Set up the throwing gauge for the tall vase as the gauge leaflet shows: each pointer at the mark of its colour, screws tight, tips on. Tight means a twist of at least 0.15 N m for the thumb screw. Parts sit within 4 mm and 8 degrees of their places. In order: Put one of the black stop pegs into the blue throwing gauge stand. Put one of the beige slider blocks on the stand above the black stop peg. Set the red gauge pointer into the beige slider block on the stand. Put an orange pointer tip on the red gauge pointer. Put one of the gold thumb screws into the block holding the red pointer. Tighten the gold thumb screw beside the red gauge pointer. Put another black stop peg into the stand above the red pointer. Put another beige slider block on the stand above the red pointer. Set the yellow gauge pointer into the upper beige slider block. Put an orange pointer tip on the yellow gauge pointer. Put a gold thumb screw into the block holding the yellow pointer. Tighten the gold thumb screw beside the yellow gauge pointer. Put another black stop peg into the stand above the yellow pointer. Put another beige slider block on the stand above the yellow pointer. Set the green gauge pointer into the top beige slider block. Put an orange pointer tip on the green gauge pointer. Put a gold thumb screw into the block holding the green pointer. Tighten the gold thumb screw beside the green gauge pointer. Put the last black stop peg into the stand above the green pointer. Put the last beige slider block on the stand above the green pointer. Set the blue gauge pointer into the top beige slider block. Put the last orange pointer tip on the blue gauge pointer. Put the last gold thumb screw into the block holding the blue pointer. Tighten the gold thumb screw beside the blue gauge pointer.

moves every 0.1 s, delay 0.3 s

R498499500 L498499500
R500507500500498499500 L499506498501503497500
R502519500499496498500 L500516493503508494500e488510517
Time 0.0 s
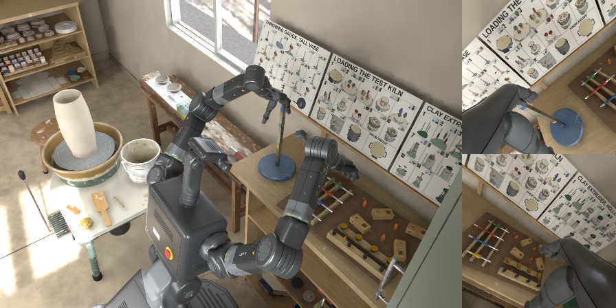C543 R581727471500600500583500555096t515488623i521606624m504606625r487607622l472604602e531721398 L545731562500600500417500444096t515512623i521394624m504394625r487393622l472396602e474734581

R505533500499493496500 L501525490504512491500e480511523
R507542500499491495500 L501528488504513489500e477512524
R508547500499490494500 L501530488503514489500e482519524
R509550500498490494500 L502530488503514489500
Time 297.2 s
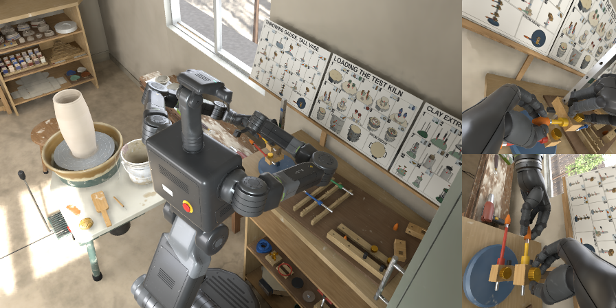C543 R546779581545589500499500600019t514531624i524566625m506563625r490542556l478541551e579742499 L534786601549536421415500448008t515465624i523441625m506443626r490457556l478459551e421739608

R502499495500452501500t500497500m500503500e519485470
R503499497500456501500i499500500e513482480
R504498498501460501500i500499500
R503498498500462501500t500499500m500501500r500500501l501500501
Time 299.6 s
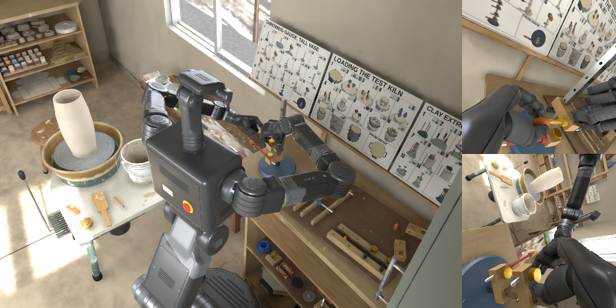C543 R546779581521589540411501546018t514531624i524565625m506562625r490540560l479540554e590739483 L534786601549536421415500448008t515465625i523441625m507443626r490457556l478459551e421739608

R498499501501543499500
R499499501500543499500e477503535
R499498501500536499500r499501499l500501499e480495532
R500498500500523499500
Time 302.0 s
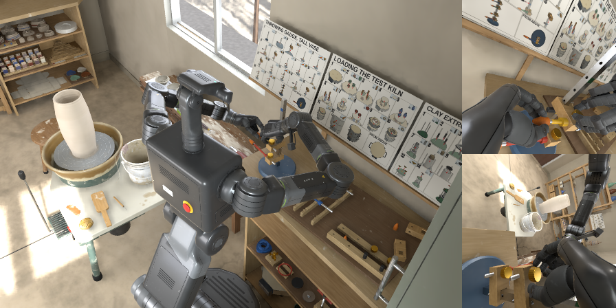C543 R546779581507589545401500514028t515526624i524570625m506568625r490542557l478541552e588741484 L534786601549536421415500448008t516465625i523441625m507443626r490457556l478459551e421739608

R500499498500489500500t500505500i500494500m500494500
Rt500499500i499500500m500494500
R501499498500501499500m500494500
R500499499499505499500t501505499i500496499m500498499
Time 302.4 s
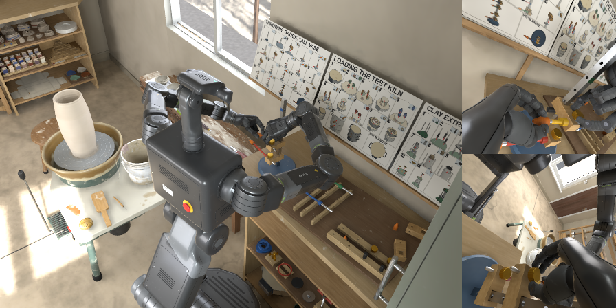C543 R546779581485589543405500468021t515529625i524566626m507564626r490540565l479539560e582742495 L534787601549536420415500448008t516465625i523441625m507443626r490457556l478459551e421739608

R500500499499516500500t501511497i500493498m499498497r500501498l500501498
R499500498500530500500t501511497m499497497r500500497l501500497e516501473 Lt500491497
R498499497501539500500r500500497l501500497
R498499497501542500500t502509498i499493499m500496499r500500497l501501497
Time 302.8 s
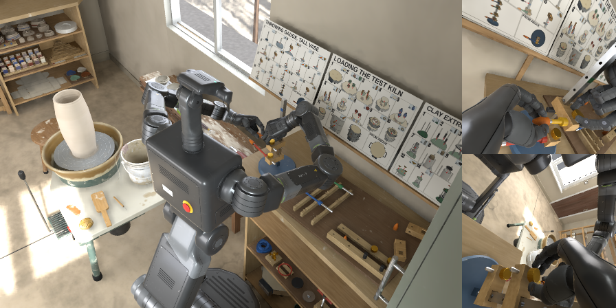C543 R546778581486589543405500469020t515528625i523565626m507562626r490540565l479539560e582742496 L534786601549536421415500448008t516465625i523441625m507443626r490457556l478459551e421739608

R497499498500542500500t503511497m500495498r500500497l501500497
R497499499500540500500i498492498r500500497l500500498
R497499499500540500500r500501497l500500498e502496498
R498500499501540500500r500501497l500500498
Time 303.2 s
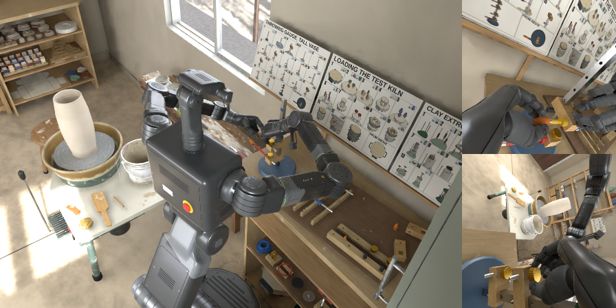C543 R546779581508589544402500518018t514531624i524565625m506562625r490540562l479539556e588742485 L534786601549536421415500448008t516465624i523441625m507443626r490457556l478459551e421739608

R498499500501541499500
R498499500501543499500r500501498l500501498 L500498498
R498499501501544499500
R498499501501543500500
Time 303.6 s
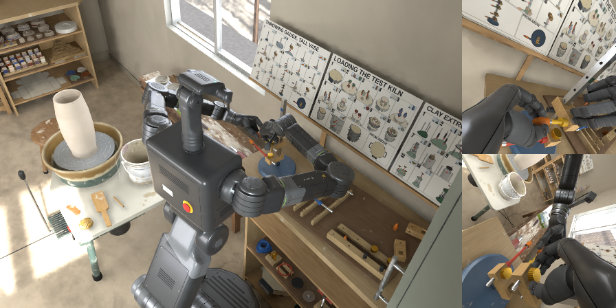C543 R546779581530590532426501567018t514530624i524564626m506562625r490541558l479540553e589739483 L534787601549536421415500448008t516465624i523441625m507443626r490457556l478459551e421739608

R499499501500539499500r499502499l500501499
R499499500500525499500
R499499499500512499500t501507498i499496499m500498499r500501500
R500499498500501499500t500501500i500499500m500499500r501499500l500499501
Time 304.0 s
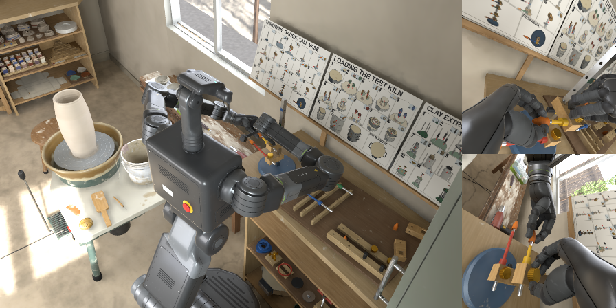C543 R546779581544590507484500599018t514530624i524564625m506561625r490542556l478541551e583742494 L534786601549536421415500448008t516465624i523441625m507443626r490457556l478459551e421739608

R500499497500489500500t500499500i500501500m500501500
R501499496500471500500t500499500i500502500m500502500r500499500
R501499495500457500500t500498500i500502500m500502500e524492466
R502499494500451500500t500498500i500503500m500503500
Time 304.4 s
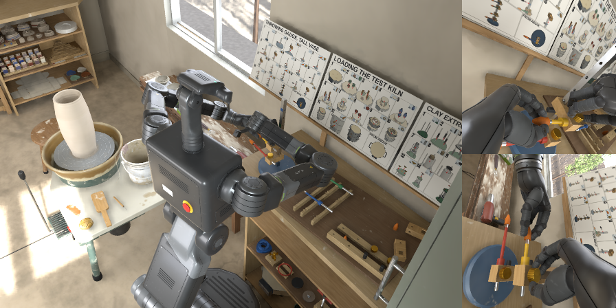C543 R546779581545589501497500600019t514529624i523564626m506562625r490542556l478541551e579743499 L534786601549536421415500448008t516465624i523441625m507443626r490457556l478459551e421739608

R502499495500451500500t500497500i500503500m500503500e519482471
R503498497500455501500i500502500m500503500
R503498498500460501500m500501500
R503498499501462501500
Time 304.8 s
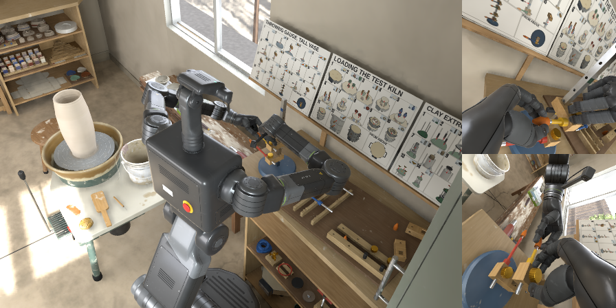C543 R546779581538589525442501582025t514527624i523568626m506565625r490542556l478540552e587741488 L534786600549536421415500448008t516465624i523441625m507443626r490457556l478459551e421739608

R504498499501462501500e495513506
R504498499500460501500e489519515 Lm499505498
R503499499500456501500t501500500m500501500r500499502l501499502e484513526
R502499499500453501500t501503500i500497500m500498500r500499510l501499508
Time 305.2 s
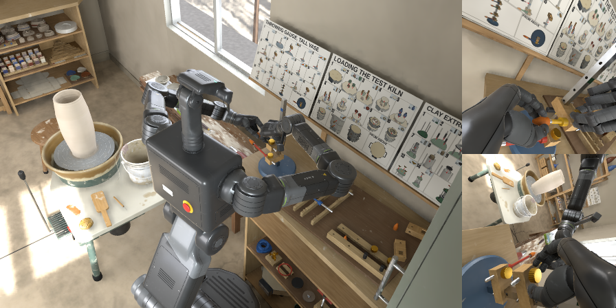C543 R546779581518589542407501537028t514525624i524570626m506567625r490542556l478540552e590737483 L534786601549536421415500448008t516465624i523441625m507443626r490457556l478459551e421739608

R501499499500465501500t501505500i500494500m500495500
R500498499500480500500t500505500i500494500
R501499498500492499500t500505500i500494500m500495500
R501499498t500499500i500499499m500495500
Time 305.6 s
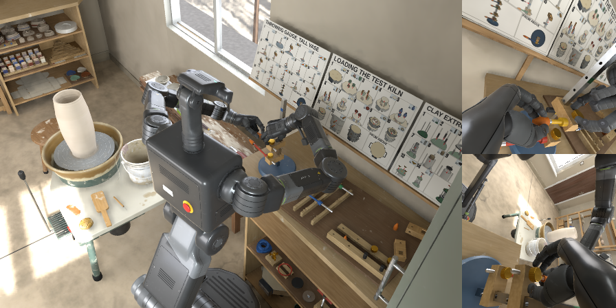C543 R546779581489589544403499478025t515527624i524568626m506566625r490540562l479539557e584742491 L534786601549536421415500448008t516465624i523441625m506443626r490457556l478459551e421739608

R501499498500502499500t500502499i500497499m500499499
R500499499500507499500t501507498i499495498m500498498r500500499l500500499
R500499499500520500500t501512497i499493499m500496498r500500497l500500497
R499499498500533500500t501510497l501500497e517500472
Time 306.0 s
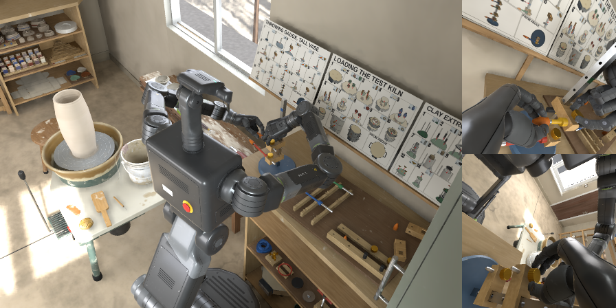C543 R546779581485589543406500467020t515528625i524565626m506562626r490541566l479539559e582742496 L534786600549536421415500448008t516465624i523441625m506443626r490457556l478459551e421739608

R498499497500541500500i499492498m500495498r500500497
R497499498501543500500t501510497i499491497r500500497l501501498
R497499499501542500500l500500498
R497499499501540500500r500500497l500500498e504500491 Lt499491498
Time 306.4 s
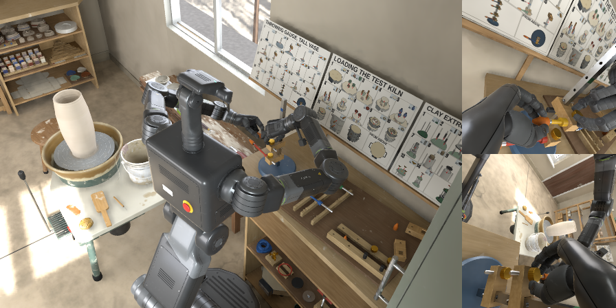C543 R546779581500589545400500499018t515531624i524565626m506562625r490541563l479539557e585742490 L534786601549536421415500448008t516465624i523441625m506443626r490457556l478459551e421739608

R498499499500540500500l500500498e496516500
R498499500500542500500t503511497i498493498r500501497l500501498
R498499500501543499500
R498499500501543499500
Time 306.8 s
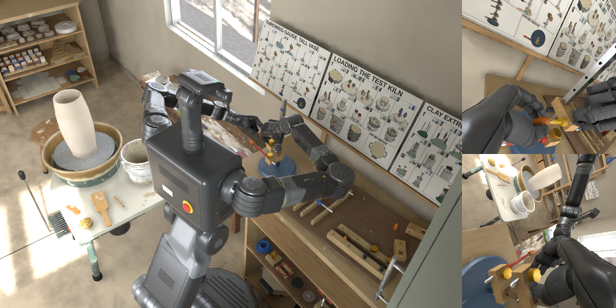C543 R546779581525589537416501554018t514530624i525563625m506562625r491541560l479540554e589739483 L534786601549536421415500448008t515465625i523441625m506443626r490457556l478459551e421739608

R498499501501543499500r499501498l500501498
R499499501500543499500
R499499500500534499500e480498530
R499499499500521499500
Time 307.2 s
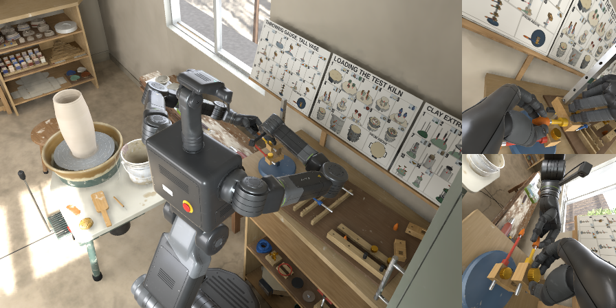C543 R546779581541590517461500592018t515530624i524564625m506562625r491541557l479541552e585745488 L534786601549536420415500448008t514465625i523441625m506443626r490457556l478459551e421739608

R500499498500509499500
Rt503509498i499494499m500497499r500501500
R500499498t503508498i499495499
hold
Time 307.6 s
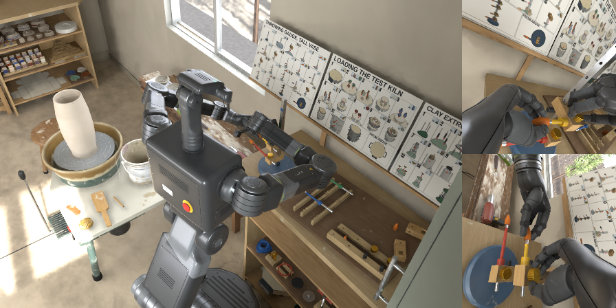C543 R546779581545589501499500600018t515530624i524564625m506561625r490542556l478541551e578745499 L534786601549536420415500448008t514465625i523441625m506443626r490457556l478459551e421739608

Rt502508498 Lt502491497m500505497
Rt501505499i499496499m500498499
R500499498500497500500t500501500i500499500m500499500
R500499497500489500500t500499500i500501500m500501500
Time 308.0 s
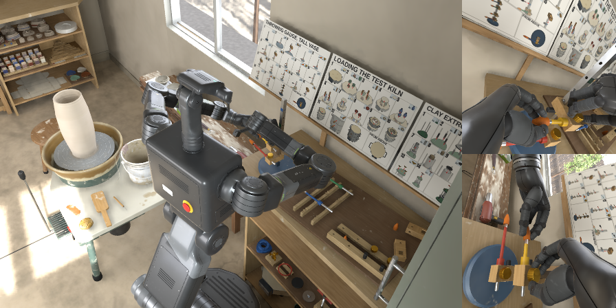C543 R546779581545589500501500600018t515530624i524564625m506562625r490543556l478541551e578745500 L534786601549536421415500448008t514465625i523441625m506443626r490457556l478459551e421739608

R500499496499472500500t500499500i500502500m500502500
R501499495499457500500t500498500i500502500m500502500
R503499495500450500500t500498500i500503500m500503500
R503499495501450501500t500497500i500503500m500503500e521483469
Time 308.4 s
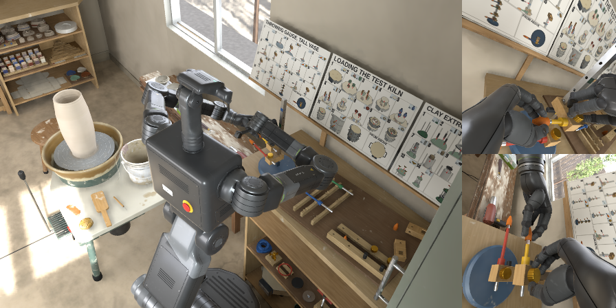C543 R546779581545589504490500599021t515528624i524565626m506563625r490543556l478541551e579745498 L534786601549536420415500448008t515465625i523441625m506443626r490457556l478459551e421739608

R503498496501454501500t500498500m500503500e515481479
R504498498501458501500m500501500
R504499499500460501500
R504498499500459501500
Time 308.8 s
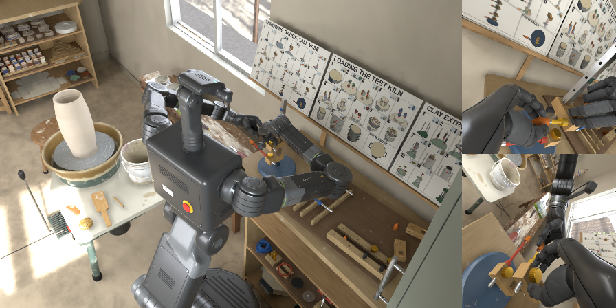C543 R546779581533589531430501571027t515526624i524569626m506566625r490543556l478541551e588742485 L534786600549536421415500448008t515465625i523441625m506443625r490457556l478459551e421739608

R503498498500458501500e488515518
R503498499500454501500m500501500r500498503l500500502
R502499499500455501500t500504500i500495500m500496500r500497510l501498509
R501498499500467501500t500505500i500494500m500495500
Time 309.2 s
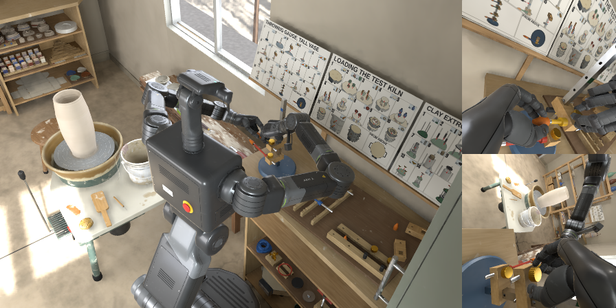C543 R546779581510589544402501521028t515525624i524569626m506567625r490543556l478541551e589740484 L534786601549536421415500448008t515465625i523441625m506443625r490457556l478459551e421739608

R500498499500483500500t500505500i500494500m500495500
R501499499500494499500t500504500i500498500m500494500
R501499498t500502499i499497499m500499499
R501499498500503500500t500506498i499495498m500497498r500501499l500500499
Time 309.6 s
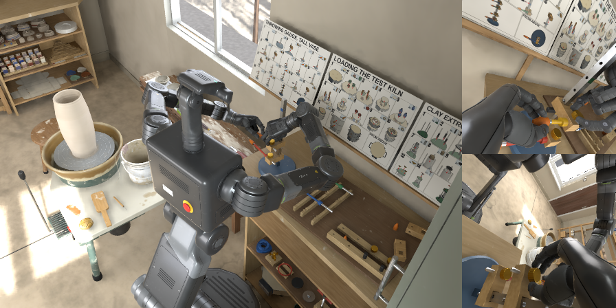C543 R546779581486589543405499469021t515529624i524565626m506564626r490540565l479539559e582743495 L534786601549536420415500448008t515465625i523441625m506443625r490457556l478459551e421739608

R500499498500509500500t501510497i499493498m500496497r500500497l500500497
R499499498500523500500t501508498i499495499m500497499e513501479
R498499498500535499500i499495499m500497499r500500497l501500497
R498499497500541500500t501508498i499494498m500496499r500500497 Lt500491497m500504498
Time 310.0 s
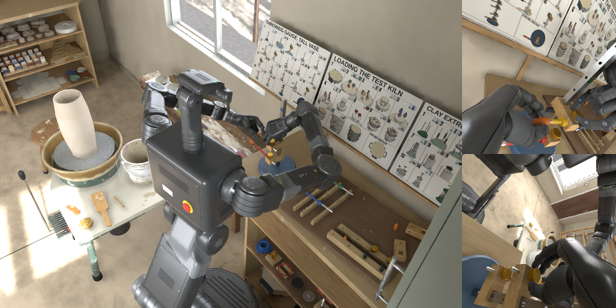C543 R546779581486589543405500469019t515529624i524564626m506562625r490540565l479539559e581743496 L534786600549536421415500448008t515465625i523441625m506443625r490457556l478459551e421739608

R498499498501543500500t502509498i499493498m500495498r500500497l501501498
R497499499501541500500t502510497i499493498r500500497l500500498
R497499499501540500500l500500498e504497493
R498499499500540500500r500501497l500500498e497506503
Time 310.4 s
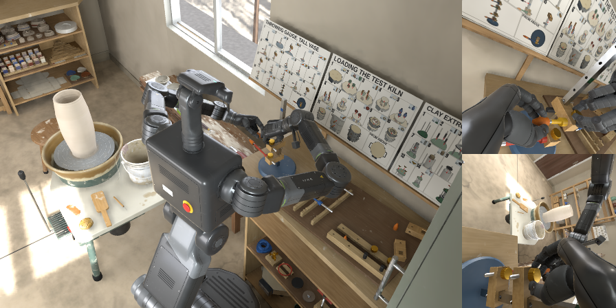C543 R546779581508589544402500517018t514530624i524564626m506562625r490540561l479540556e587743486 L534786600549536421415500448008t515465624i523441625m506443625r490457556l478459551e421739608

R498499500500540500500l500501498
R498499500501542500500
R498499501501543499500
R499499501500543499500r500501499l500501499
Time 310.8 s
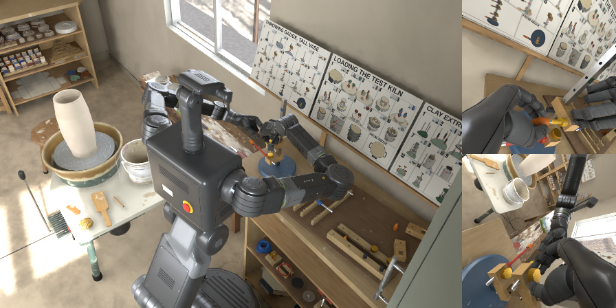C543 R546779581528589535422501562018t514530624i524564625m506562625r490540559l479540553e589742483 L534786601549536420415500448008t515465624i523441625m506443625r490457556l478459551e421739608

R499499501500542499500e477501535
R500499500500533499500
R500499499500519499500t502509498i499495499m500496499r500501499e488496518
R500499498500506499500t501504499i500498499m500498499
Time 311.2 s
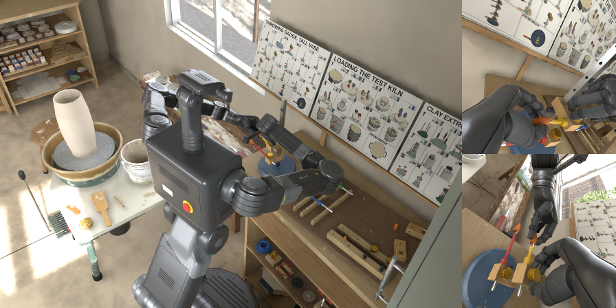C543 R546779581543590510477500597018t515530624i524564625m506562625r490541557l478541551e583745492 L534786601549536421415500448008t515465624i523441625m506443626r490457556l478459551e421739608

R500499497500496499500t500499500i500501500m500501500r500499500
R501499496500479499500t500499500r500499501
R501499495499462500500t500498500i500502500m500502500
R502499495500452500500t500498500i500502500m500502500
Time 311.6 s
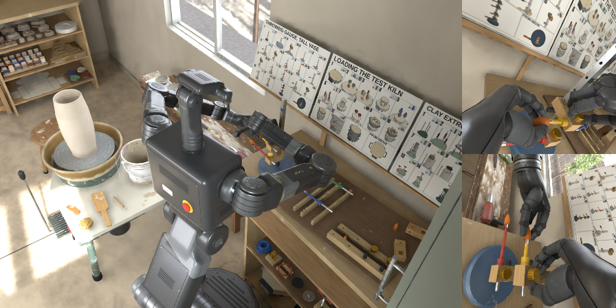C543 R546779581545589500500500600019t515529624i524564625m506562625r490542556l478542551e578744499 L534786601549536420415500448008t515465624i523441625m506443626r490457556l478459551e421739608

R502499495500450501500t500497500i500503500m500503500e522485467
R502499496500453501500t500498500m500503500e516480477
R503498498500458501500
R503498498501461501500m500500499
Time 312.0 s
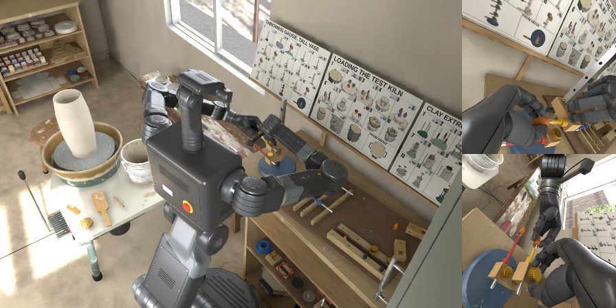C543 R546779581540589522449501586024t515527624i524567625m506565625r490541557l478542551e585743489 L534786600549536421415500448008t515465624i523441625m506443626r490457556l478459551e421739608

R503499498501461501500m500499500
R503499498501461501500i500498499e492516510
R503498499500459501500m500502500r500500503l500499501
R503499500500454501500r500500504
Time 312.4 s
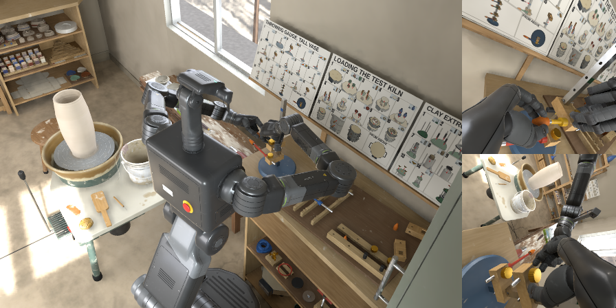C543 R546779581521589540410502543028t514526624i524570626m506567625r490541557l478542551e590737483 L534786601549536421415500448008t515465624i523441625m506443625r490457556l478459551e421739608

R502498500500458501500t501504500i499497500m500495500r500499509l501498508
R500498499500473501500m500496500
R500498499500487500500t500504500i500497500m500495500
Rt500503501i500497501m500495500
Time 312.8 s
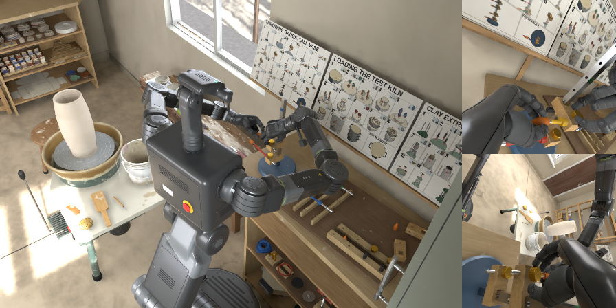C543 R547779581493589545401500484028t514526624i524568625m506568625r491541560l478541552e585742490 L534786601549536421415500448008t515465624i523441625m506443625r490457556l478459551e421739608

Rt500498500i500497500m500495500
R500500498500504499500t500502499i499500500m500499499r499500499
R500500499500513499500t501507498i499499499m500498498r499500498l500500499
R499500498500527500500t501512497i499497499m500496498r500500497l500500497e515500477
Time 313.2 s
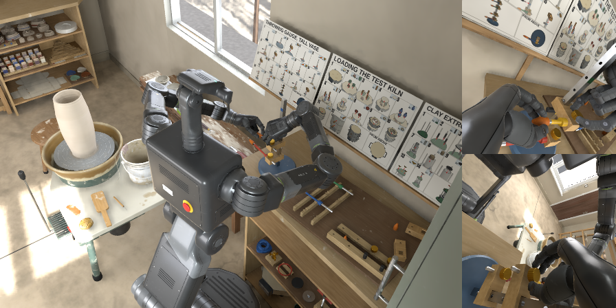C543 R546779581484589543406500467020t515529625i524565626m506563626r491540566l479539559e581742496 L534786600549536421415500448008t515465624i523441625m506443625r490457556l478459551e421739608

R498499498500537500500i500496499m500495498r500500497
R497499497500542500500i500494499m499494498r500500497l501500497
R497499498501542500500r500500497
R497499499501541501500r500500497l501501498e507495487
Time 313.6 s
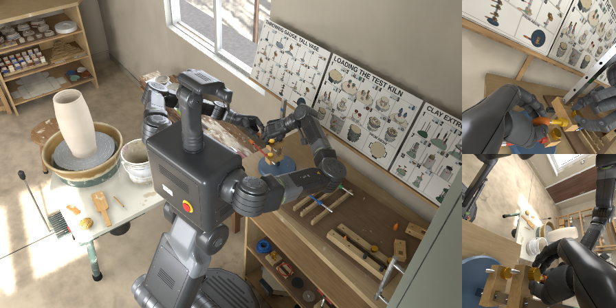C543 R546779581497589545400501492019t515531624i523566625m507563625r490540564l479539557e584742491 L534786601549536420415500448008t515465624i523441625m506443625r490457556l478459551e421739608

R497499499501539500500r500500497l500500498
R498499500500539500500
R498499500500539500500r500501497l500500498 Lt502491498
R498499501501541500500
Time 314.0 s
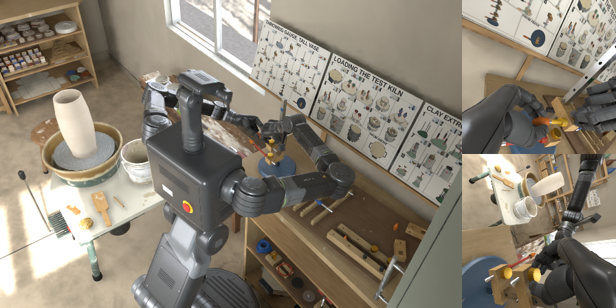C543 R546779581522589539413500549018t515531624i524564625m506562625r490540561l479540554e589739483 L534786600549536421415500448008t515465624i523441625m506443625r490457556l478459551e421739608

R498499501501543499500
R499499501500543499500t502510497r500501499l500501499
R499499501500541499500
R499499501500530499500
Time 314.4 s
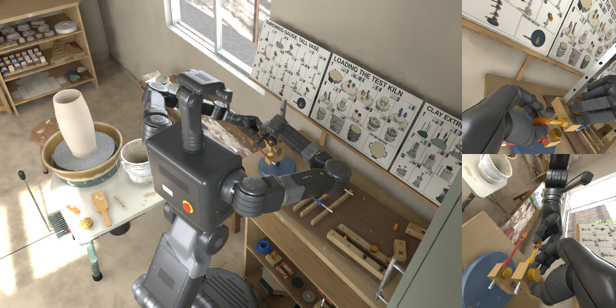C543 R546779581539590521452500588018t515530624i524564625m506562625r490541558l479540552e588740487 L534786601549536421415500448008t515465625i523441625m506443625r490457556l478459551e421739608

R500499499500516499500r499501499l500501499
R500499498
Rt502509498i499497499m501497499r500501499
Rt501507498i499498499m501498499r500501500
